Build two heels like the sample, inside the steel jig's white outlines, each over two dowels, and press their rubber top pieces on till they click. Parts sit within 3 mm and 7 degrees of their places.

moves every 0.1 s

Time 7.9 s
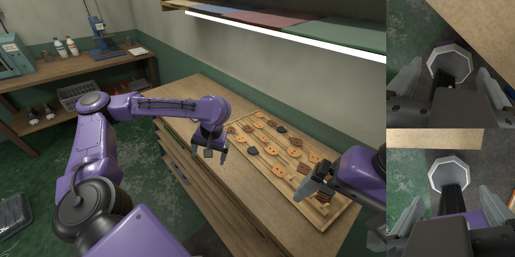C545 R557574271500600500575500434094e578511188 L513622334500600500594500465094e433573343 E541545

B503500576
B502500569
B502500560
B502500550
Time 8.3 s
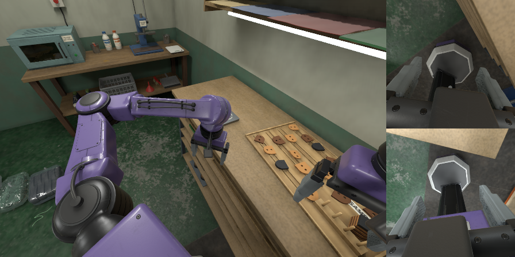C545 R557574271500600500575500434094e579511189 L513622334500600500594500465094e431573343 E541545

R501500499 B502500539
B501500526
L502500500 B501500512
R501500498 L502500499 B507500503
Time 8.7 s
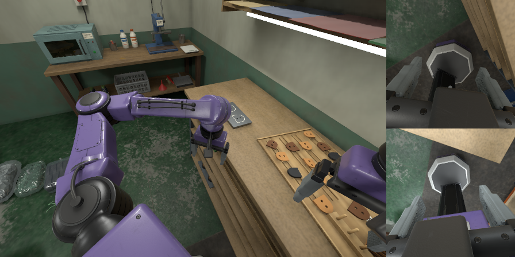C545 R557574271500600500575500434094e579511190 L513622334500600500594500465094e429573341 E541545

B521500499
B538500500
B550500501
B555500502
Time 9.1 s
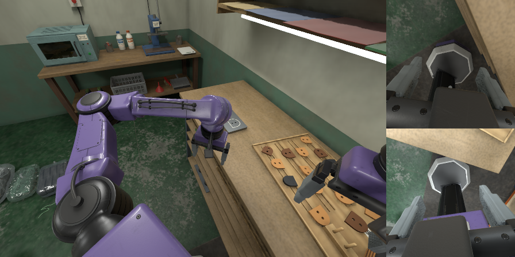C545 R557574271500600500575500434094e577511188 L513622333500600500594500465094e428573340 E541545

B552500502
B542500502
B527500501
B511500499
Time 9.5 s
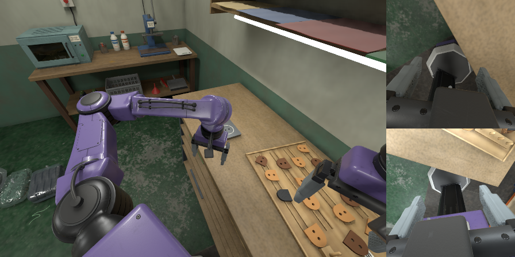C545 R557574270500600500575500434094e578511189 L513622333500600499594500465094e428573340 E541545

B501500492
B499500482
B500500471
B501500461
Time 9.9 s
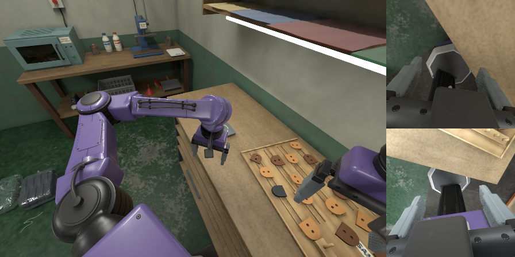C545 R557574271500600500575500434094e580511192 L514622334500600500594500465094e428573341 E541545

R503501501 L503501501 B501500452
B501500443
B501500436
B501500429
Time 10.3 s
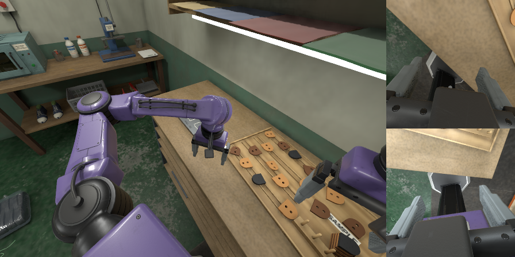C545 R557574271500600500575500434094e580512192 L514622333500600500594500465094e427573340 E541545

R501500499 L501499500 B502500423
B502500419
L501500500 B502500416
L501500499 B501500414
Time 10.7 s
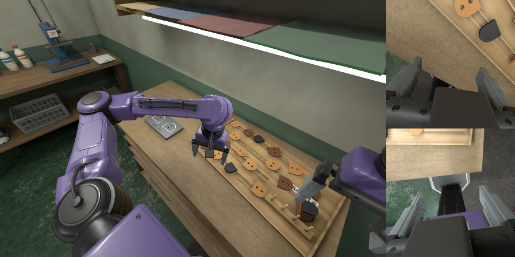C545 R557574270500600500575500434094e580512192 L514622333500600500594500465094e426573340 E541545

L500500499501501500500 B502500413
B502500414
L500500500 B502500417
L500500500500500500500 B501500420
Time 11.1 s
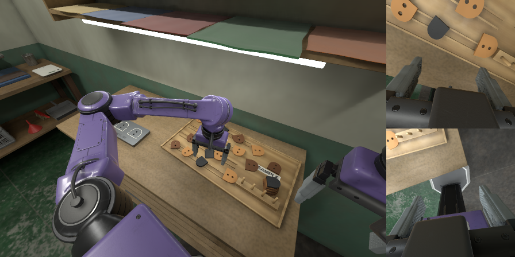C545 R557574270500600500575500434094e580512192 L514622333500600500593500464094e427573340 E541545

B501500425
B501500430
B502500438
B502500446
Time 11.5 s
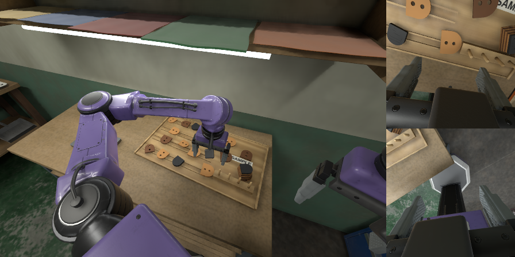C545 R557574270500600500575500434094e580512192 L514622333500600500593500464094e428573341 E541545

L499500501 B501500455
R499500501 B500500464
B500500474
B501500485
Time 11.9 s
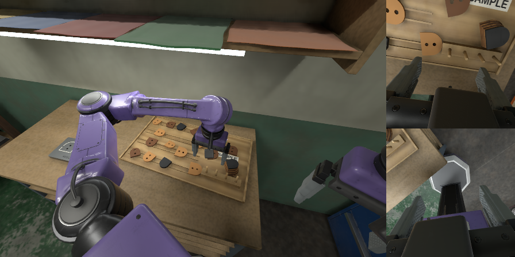C545 R557574271500600500575500434094e579512191 L514622334500600500593500464094e429573342 E541545

R499500501 L499500500
hold
hold
L499500500
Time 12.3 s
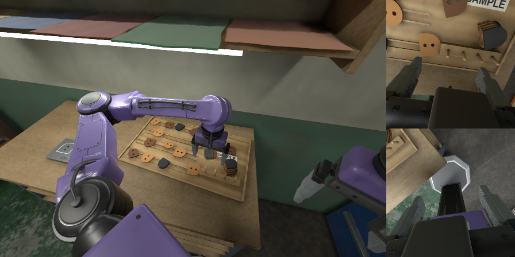C545 R557574271500600500575500434094e579511190 L513622333500600500593500464094e430573342 E541545

hold
hold
hold
E504503
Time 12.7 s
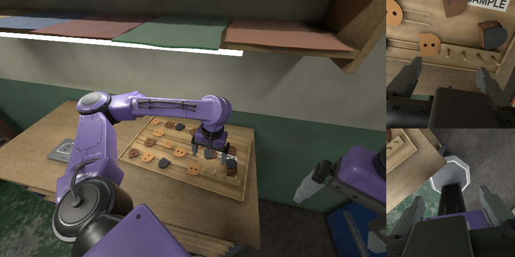C545 R557574271500600500575500434094e579511190 L513622333500600500593500464094e430573342 E541545

E518513
E534525
E538528
hold
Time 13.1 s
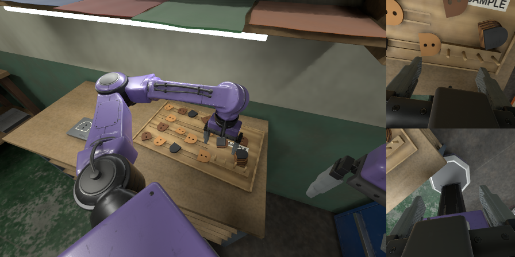C550 R561572264500600500567500426094e574510182 L525620332500600500589500454094e443571350 E548550

hold
hold
hold
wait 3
L499506500500500500460
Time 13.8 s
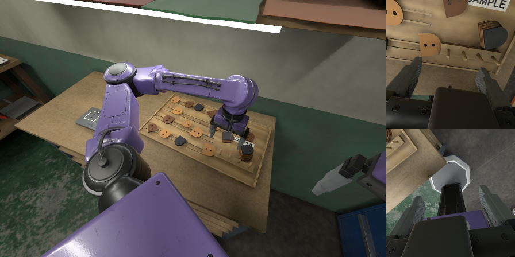C551 R562572263500600500565500424094e572509180 L529620331500600500587500451094e447571352 E550551

L498513499500499500460
L497521499500499500460
L497525499500499500467
L497528499500499500500
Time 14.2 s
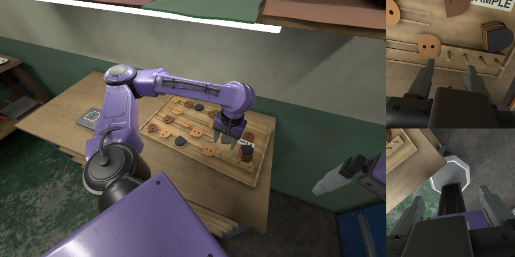C551 R562572263500600500565500424094e572509180 L528625331500600500588500452054e446572352 E550551

L496529498
L496528498500499500500
L497527499
L498523499
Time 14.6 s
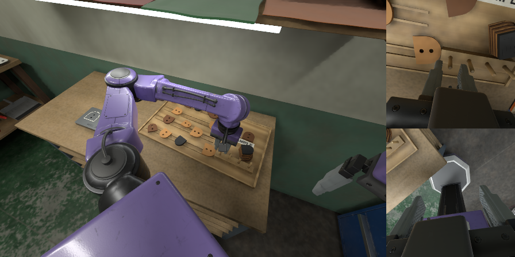C551 R562572263500600500565500424094e572509180 L527634331500600500588501452028e446575352 E550551

L500519500
L500512500
L500506500
hold
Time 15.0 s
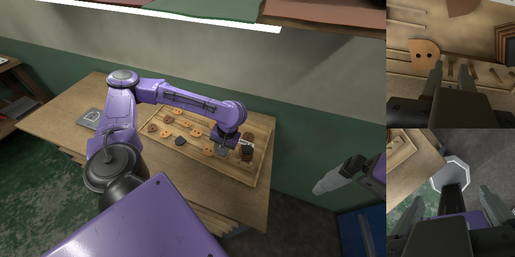C551 R562572263500600500565500424094e572509180 L527639331500600500588501453028e446576352 E550551

L500500500500500500472
hold
hold
hold
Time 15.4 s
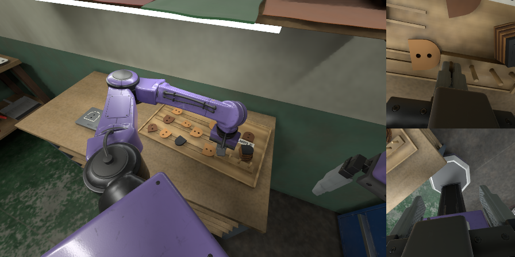C551 R562572263500600500565500424094e572509180 L527639331500600500588501453007e446576352 E550551

hold
hold
L501491499e499501500
L501480499
L501464499
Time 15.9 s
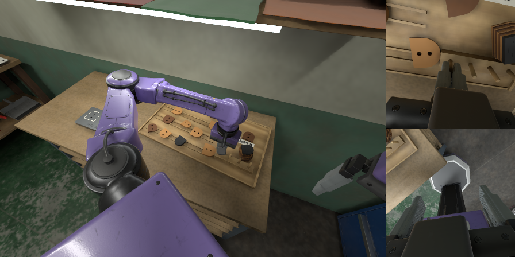C551 R562572263500600500565500424094e572509180 L527636331500600500588500453006e446576352 E550551

L499453500
L490454504
L477463509
L455477516500499500500
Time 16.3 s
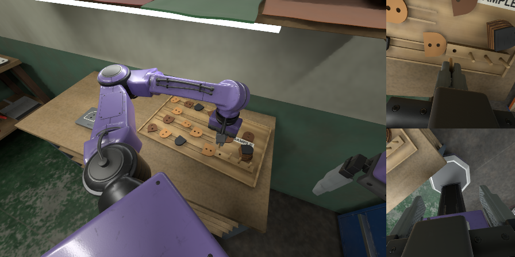C551 R562572263500600500565500424094e572509180 L523622332500600500588500453006e442572351 E550551

L436488522
L421495528
L413498531e417516443
L411499534500499501500e424515433
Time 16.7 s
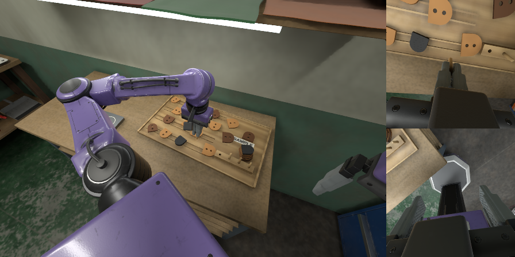C551 R562571263500600500565500424094e573509180 L499620341502600500588499453006e419575339 E550551

L410499535
L411500536500498502500
L411501535
L411502535500498502500
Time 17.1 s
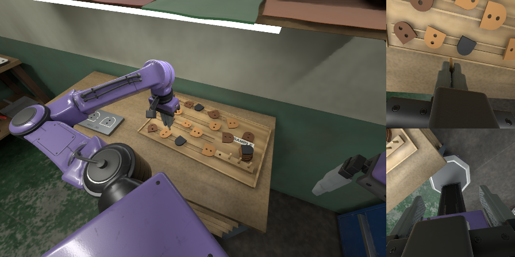C551 R562572263500600500565500424094e572509180 L471620353501600500589499455006e399580316 E550551

L411501535500498501500
L411501534500498501500e486518455
L411501533500498501500e491517464
L410501532500498501500e496517475
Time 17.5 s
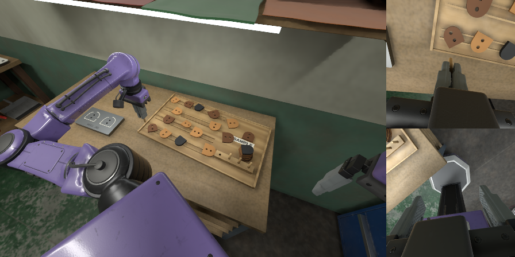C551 R562572263500600500565500424094e572509180 L443620364501600500590499457006e394586300 E550551

L409501532500497502500e499515485
L408501533
L409501533500497501500
L409502532
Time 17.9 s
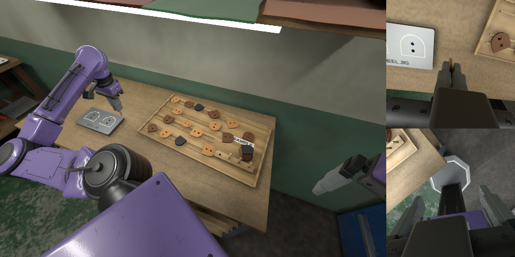C551 R562572263500600500565500424094e572509180 L414620374501600500591499459006e394590297 E550551

L410503530501497501500
L410507530
L413512530501498502500
L423519527500498502500
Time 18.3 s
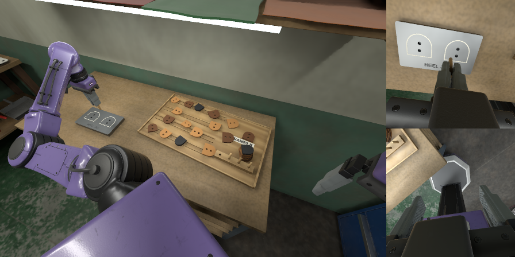C551 R562572263500600500565500424094e572509180 L386622384502600500592498462006e396592304 E550551

L437525523
L456523516
L473517510
L486509505
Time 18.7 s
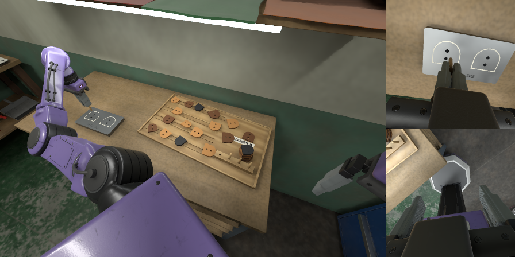C551 R562572263500600500565500424094e572509180 L372629389501600499593499463006e400593313 E550551

L494504502
hold
hold
hold
L500506500
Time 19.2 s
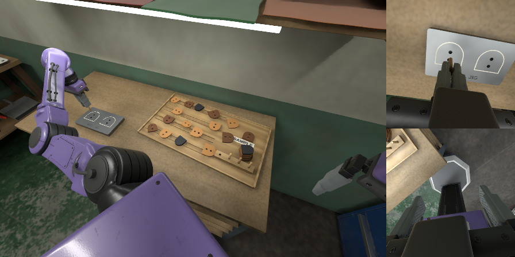C551 R562572263500600500565500424094e572509180 L371630390500600500593500463006e400593314 E550551

L500512501
L500516501
L499516501501499500500
L499512500
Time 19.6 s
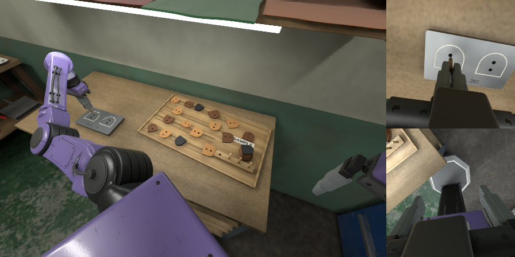C551 R562572263500600500565500424094e572509180 L371634390500600500593500463006e401594313 E550551

L499508500
L500504499500500500500
hold
hold
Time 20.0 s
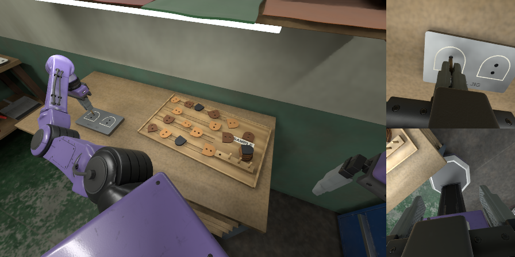C551 R562572263500600500565500424094e572509180 L371636390500600500593500463006e401595313 E550551

L500500500
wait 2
L500501500
L500502500
L500504500
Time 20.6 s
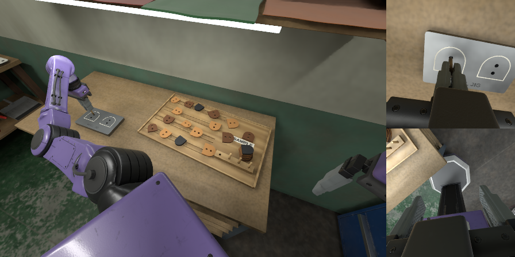C551 R562572263500600500565500424094e572509180 L371637390500600500593500463006e401595313 E550551

L500505500
L500506499
L500506499
hold
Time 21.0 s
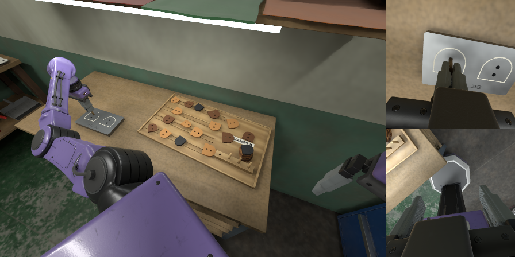C551 R562572263500600500565500424094e572509180 L371639390500600500593500463006e401596313 E550551

hold
hold
L500500500
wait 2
L500502500
L500503500
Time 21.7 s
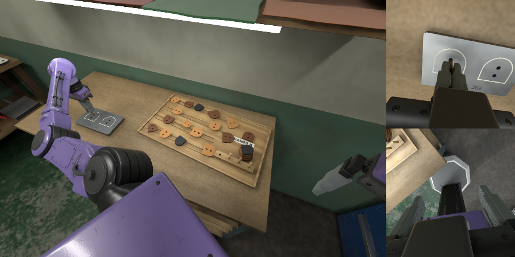C551 R562572263500600500565500424094e572509180 L371639390500600500593500463006e401596313 E550551

L500504500
L500504500500500500515
Le502504501
hold
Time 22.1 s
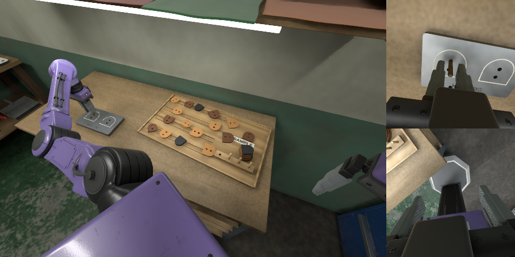C551 R562572263500600500565500424094e572509180 L371640390500600500593500463021e401596313 E550551

hold
hold
hold
L500491500
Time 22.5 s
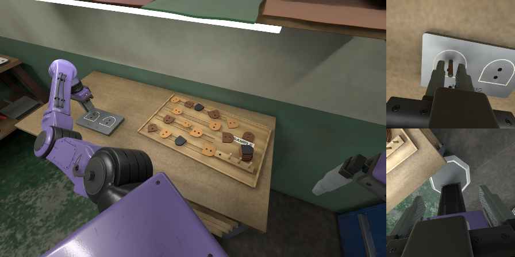C551 R562572263500600500565500424094e572509180 L371640390500600500593500463021e401597313 E550551

L501482500
L506473498
L514471494500501500506
L532476486e491501480
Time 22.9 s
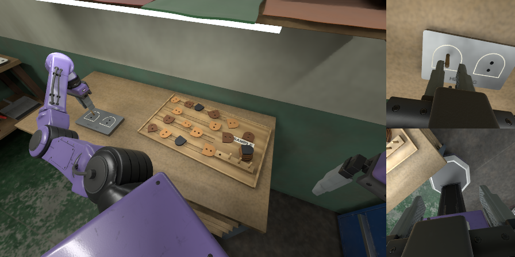C551 R562572263500600500565500424094e572509180 L373633389500600501593500463028e400595312 E550551

L551484478e488505469
L569492472500501500500e487506461
L581498468499501500500e488502462
L587500466499502499500e490497467
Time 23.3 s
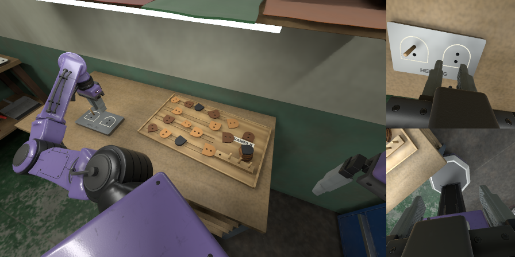C551 R562572263500600500565500424094e572509180 L395630381498600501592502462027e396597301 E550551

L588500465e492493475
L587501464499502498500e493491480
L586501464e494489487
L586502465499502499500e496488497
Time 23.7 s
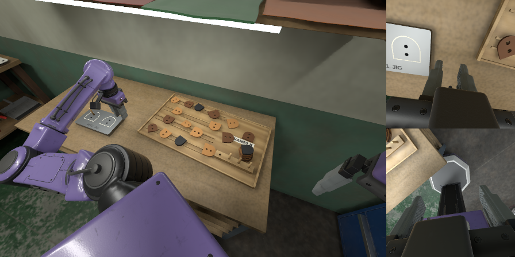C551 R562572263500600500565500424094e572509180 L422630370499600502592502460027e394594294 E550551

L587501465499502499500e498486507
L589501466e500487517
L590500466499502498500e504484529
L589501465499502499500e508484539
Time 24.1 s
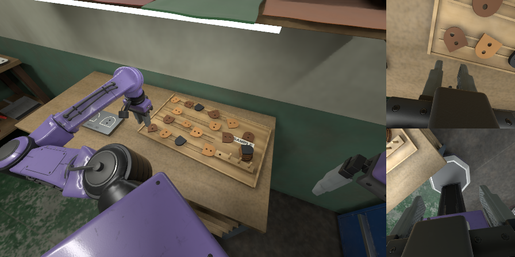C551 R562572263500600500565500424094e572509180 L450630360499600501591502459027e394590298 E550551

L588501465499503499500
L588501463
L589500463499502499500
L590501463499502499500
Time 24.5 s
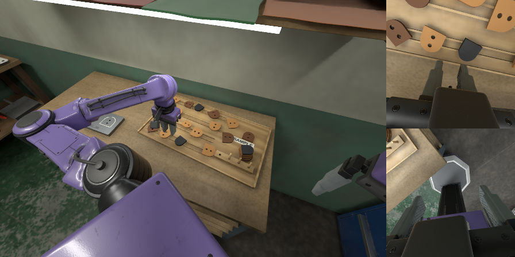C551 R562572263500600500565500424094e572509180 L478630349498600501590502456027e399584315 E550551

L590501464
L589501465500502498500
L588499466500502498500
L587499466
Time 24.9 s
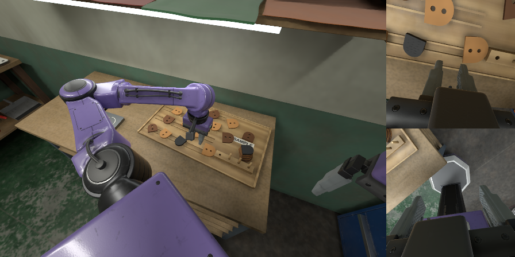C551 R562572263500600500565500424094e572509180 L506630338499600501589501454027e419576339 E550551

L585499467499502499500
L577499470
L566499474
L548499481e553493511
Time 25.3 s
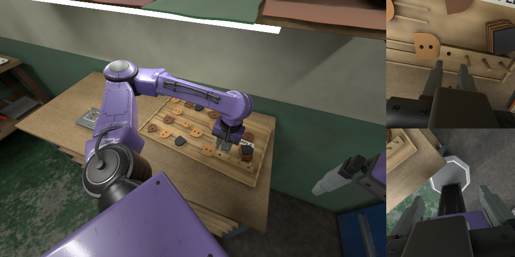C551 R562572263500600500565500424094e572509180 L530630329498600500588501453027e447569352 E550551

L531499487e534497505
L516500493
hold
hold
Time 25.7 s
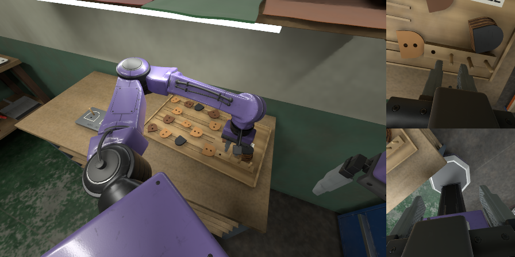C551 R562571263500600500565500424094e572509180 L536630326499600500588501453027e456568353 E550551

hold
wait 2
L500505500
L500511500
L500519500
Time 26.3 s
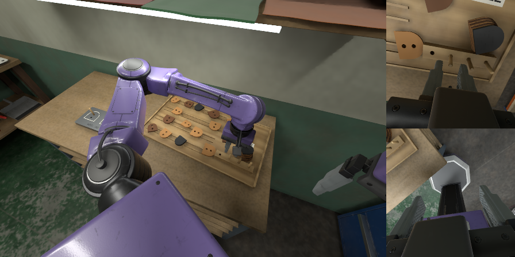C551 R562571263500600500565500424094e572509180 L536632326500600500588500453027e456568353 E550551

L500524500
L500522500
L499516500
L499509499
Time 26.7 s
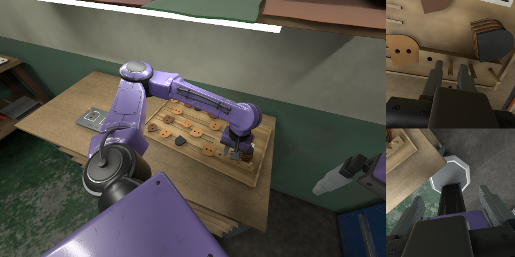C551 R562571263500600500565500424094e572509180 L536638326499600500588500453027e457570354 E550551

L499504499501501499500
hold
L500500500500500500472
L501500500500500500500
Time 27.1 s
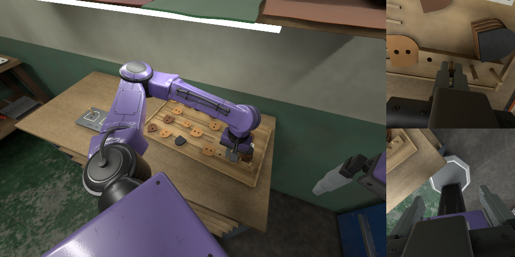C551 R562571263500600500565500424094e572509180 L536639326500600500588500453007e457571354 E550551

hold
hold
L500500500
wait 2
L500491500
L500481500
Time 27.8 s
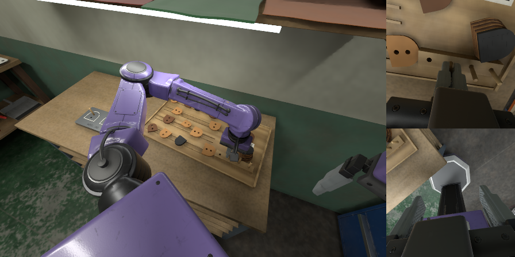C551 R562571263500600500565500424094e572509180 L536639326500600500588500453006e457570354 E550551

L500464499e496488499
L498453500e495485498
L490454503
L478464508
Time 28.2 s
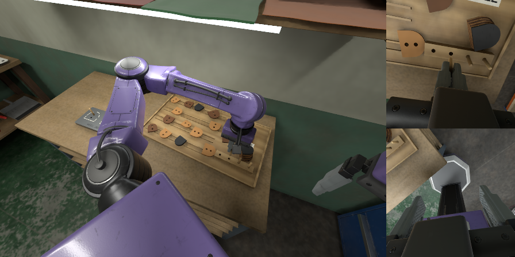C551 R562572263500600500565500424094e572509180 L535626326501600500588500453006e455567353 E550551

L457479516500499501500
L437489524
L421497529
L413501530500498501500
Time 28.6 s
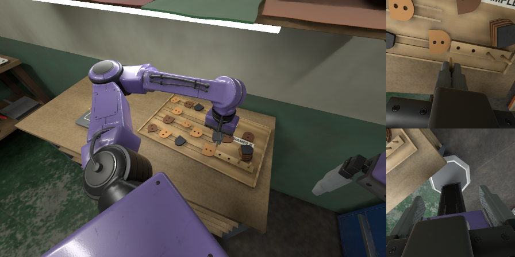C551 R562572263500600500565500424094e572509180 L518620333501600501588499453006e435569348 E550551

L410503531
L410503531500498501500e420538433
L411502530e433535427
L412501529500498502500e446531426
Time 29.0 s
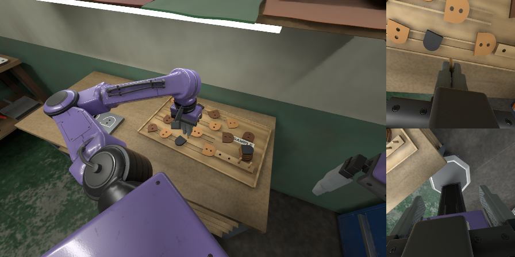C551 R562572263500600500565500424094e572509180 L490621343502600500589499455006e408581328 E550551

L412500530500498502500
L412501531500498502500
L410500533500498502500
L408500533500498502500
